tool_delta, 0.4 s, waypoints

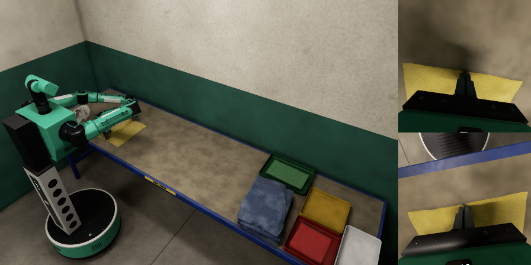R -758 1454 1725, 1 100 0, -83 0 56, 3. L -589 1455 1979, 0 100 0, 83 0 -56, 3. Base. Camera 1470, 0 63 78, 100 0 0

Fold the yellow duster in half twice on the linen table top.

R500503459501501500501 L500497460500501499498 B500500500
